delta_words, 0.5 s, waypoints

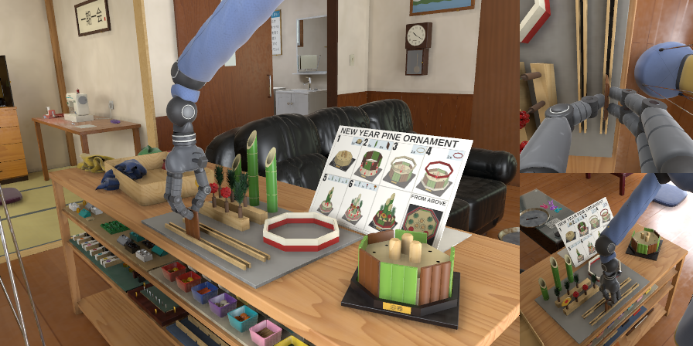R -202 379 1090, 0 100 0, -76 0 -65, 1, tips 0 -12 177, 15 12 178, -15 12 178. Camera 476, -1 25 97, 100 4 0

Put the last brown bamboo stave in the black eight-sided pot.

R right 3 up 23 cw 1 close 1t500516492i500487494m500488495
